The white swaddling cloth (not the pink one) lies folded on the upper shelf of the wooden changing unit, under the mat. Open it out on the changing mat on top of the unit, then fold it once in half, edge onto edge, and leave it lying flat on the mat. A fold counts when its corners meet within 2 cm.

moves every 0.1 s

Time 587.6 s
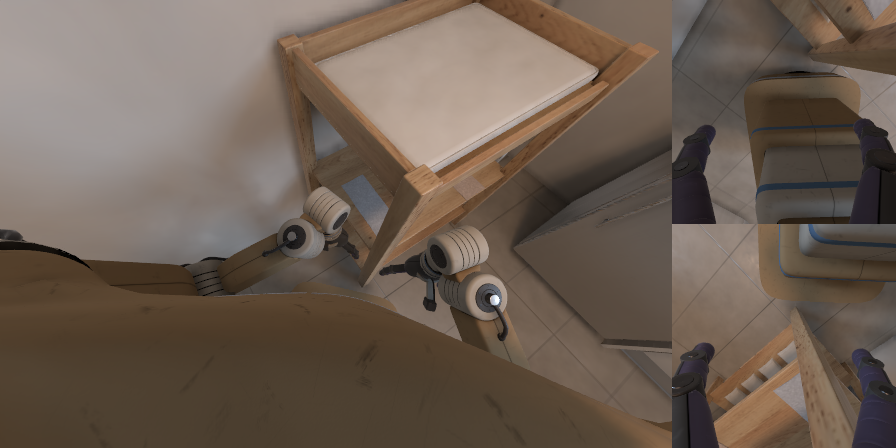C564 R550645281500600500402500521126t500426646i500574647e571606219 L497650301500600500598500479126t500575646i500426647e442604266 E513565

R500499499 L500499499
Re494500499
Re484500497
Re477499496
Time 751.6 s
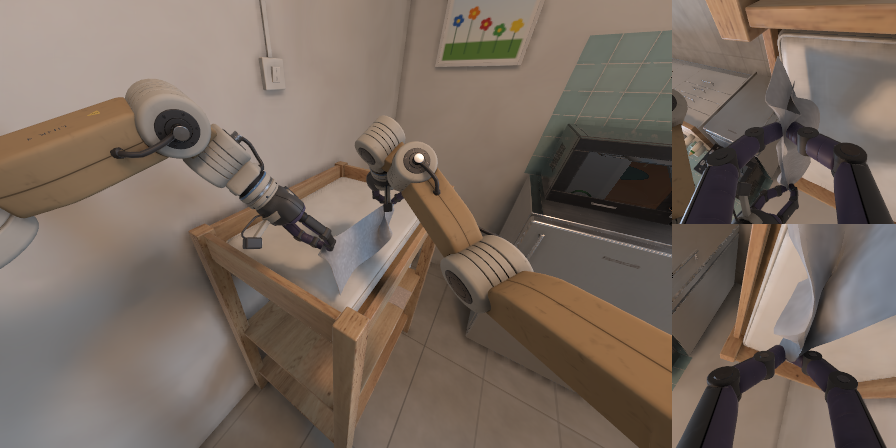C532 R539568387531577555405521525000t500495646i500508648e558560311 L497568338563577510433547557000t500508645i500493646e421522286 E490533

hold
hold
hold
hold
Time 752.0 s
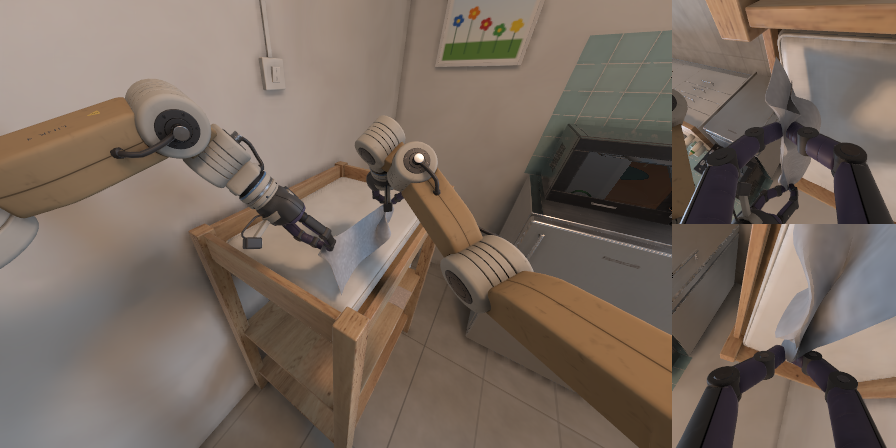C532 R539568387531577555405521525000t500495646i500508648e558560311 L497568338563577510433547557000t500508645i500493646e421522286 E490533

hold
hold
hold
hold
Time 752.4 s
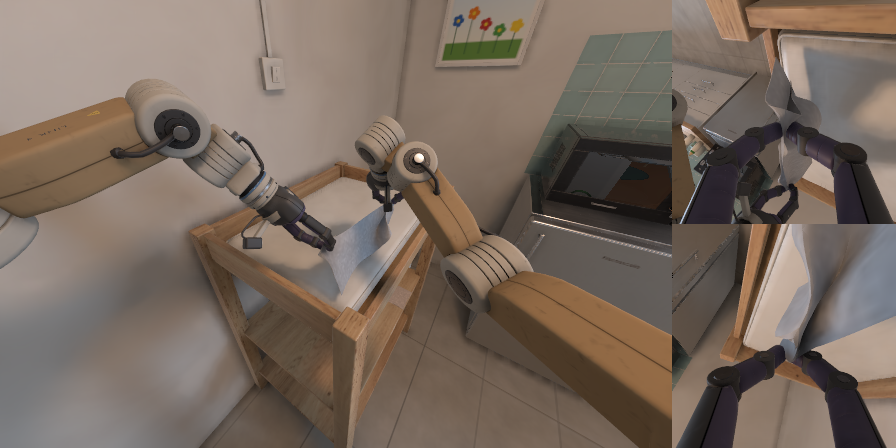C532 R539568387531577555405521525000t500495646i500508648e558560311 L497568338563577510433547557000t500508645i500493646e421522286 E490533

hold
hold
hold
hold
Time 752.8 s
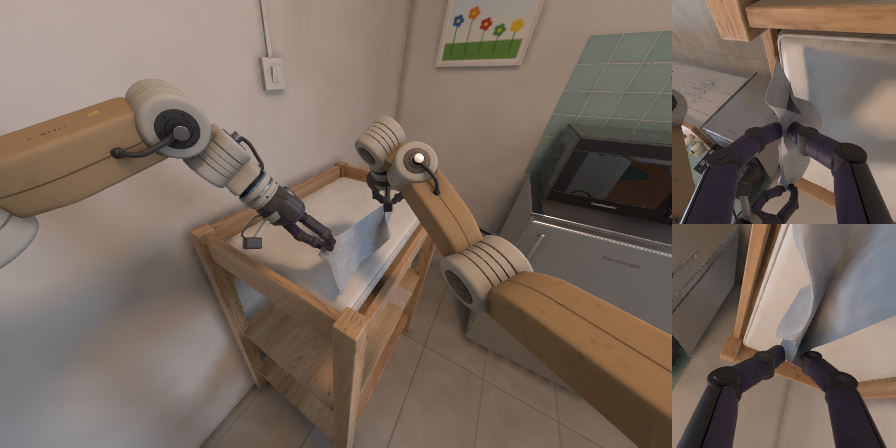C532 R539568387531577555405521525000t500495646i500508648e558560311 L497568338563577510433547557000t500508645i500493646e421522286 E490533

hold
hold
hold
hold
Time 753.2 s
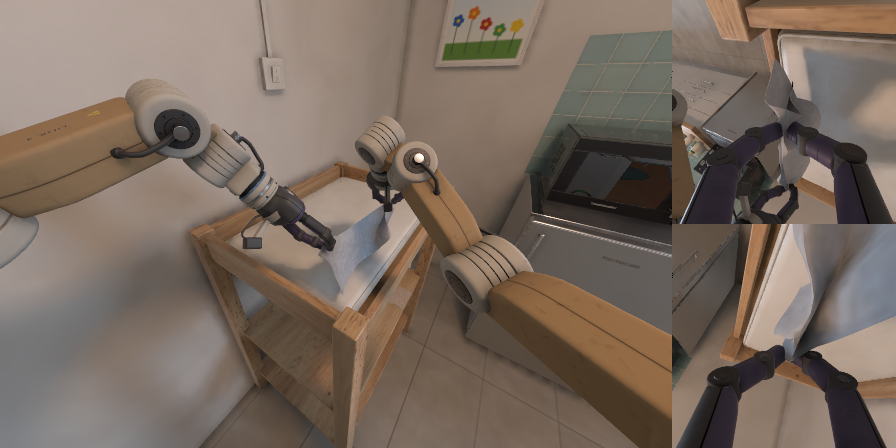C532 R539568387531577555405521525000t500495646i500508648e558560311 L497568338563577510433547557000t500508645i500493646e421522286 E490533

hold
hold
hold
hold
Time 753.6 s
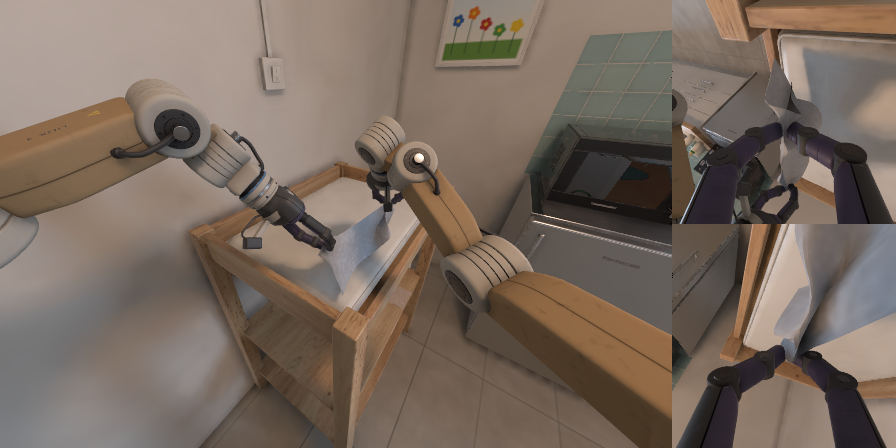C532 R539568387531577555405521525000t500495646i500508648e558560311 L497568338563577510433547557000t500508645i500493646e421522286 E490533

hold
hold
hold
hold
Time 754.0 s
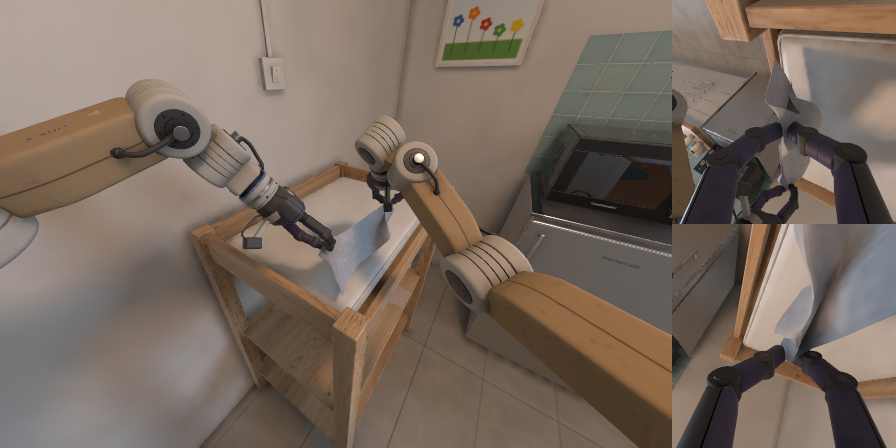C532 R539568387531577555405521525000t500495646i500508648e558560311 L497568338563577510433547557000t500508645i500493646e421522286 E490533

hold
hold
hold
hold
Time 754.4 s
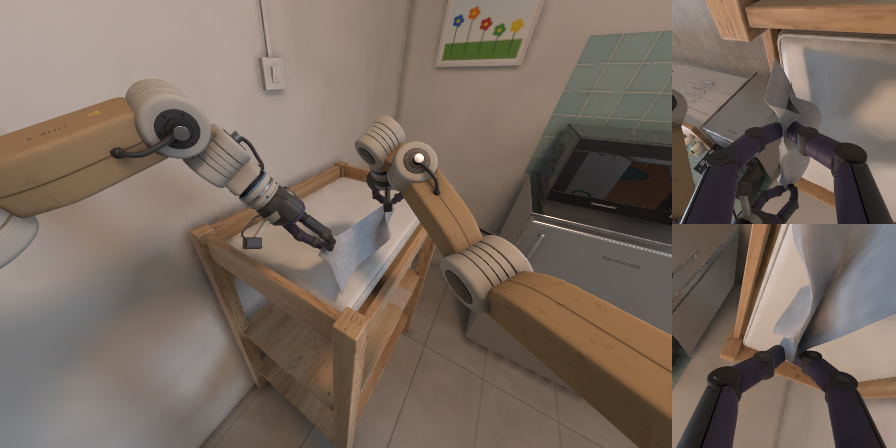C532 R539568387531577555405521525000t500495646i500508648e558560311 L497568338563577510433547557000t500508645i500493646e421522286 E490533

hold
hold
hold
hold
